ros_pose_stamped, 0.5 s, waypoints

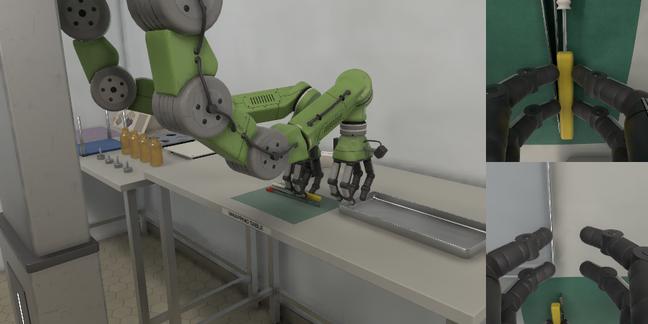R 532 -189 948, 0 0 -100, -100 1 0, 24, tips 18 -20 147, 18 20 147, -18 20 146, -18 -20 147. L 556 -7 910, 0 0 -100, 100 -4 0, 9, tips 18 11 147, 18 -15 146, -18 -13 146, -18 13 146. Base. Camera -278 -821 1321, 59 76 -27, 78 -62 -4
right_pose: {position: {x: 0.5325, y: -0.1888, z: 0.9479}, orientation: {x: 0.705, y: -0.709, z: -0.001, w: 0.001}}
right_gripper: {position: 0.0236}
right_thumb: {thumb_x: 0.0184, thumb_y: -0.0200, thumb_z: 0.1467}
right_index: {index_x: 0.0184, index_y: 0.0196, index_z: 0.1465}
right_middle: {middle_x: -0.0184, middle_y: 0.0199, middle_z: 0.1464}
right_ring: {ring_x: -0.0184, ring_y: -0.0197, ring_z: 0.1465}
left_pose: {position: {x: 0.5558, y: -0.0069, z: 0.9098}, orientation: {x: -0.723, y: -0.691, z: -0.001, w: 0.001}}
left_gripper: {position: 0.0093}
left_thumb: {thumb_x: 0.0185, thumb_y: 0.0107, thumb_z: 0.1468}
left_index: {index_x: 0.0184, index_y: -0.0146, index_z: 0.1463}
left_middle: {middle_x: -0.0184, middle_y: -0.0130, middle_z: 0.1460}
left_ring: {ring_x: -0.0184, ring_y: 0.0125, ring_z: 0.1458}
base: {forward: 0.0000, left: 0.0000, turn_left: 0.000}

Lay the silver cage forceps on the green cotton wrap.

right_gripper: {position: 0.0237}
right_thumb: {thumb_x: 0.0184, thumb_y: -0.0195, thumb_z: 0.1472}
right_index: {index_x: 0.0184, index_y: 0.0194, index_z: 0.1471}
right_middle: {middle_x: -0.0184, middle_y: 0.0201, middle_z: 0.1470}
right_ring: {ring_x: -0.0184, ring_y: -0.0197, ring_z: 0.1471}
left_pose: {position: {x: 0.5564, y: -0.0071, z: 0.9046}, orientation: {x: -0.722, y: -0.691, z: -0.001, w: 0.001}}
left_gripper: {position: 0.0000}
left_thumb: {thumb_x: 0.0184, thumb_y: -0.0013, thumb_z: 0.1418}
left_index: {index_x: 0.0184, index_y: 0.0037, index_z: 0.1385}
left_middle: {middle_x: -0.0184, middle_y: 0.0037, middle_z: 0.1384}
left_ring: {ring_x: -0.0184, ring_y: -0.0021, ring_z: 0.1392}
base: {forward: 0.0002, left: 0.0000, turn_left: 0.000}
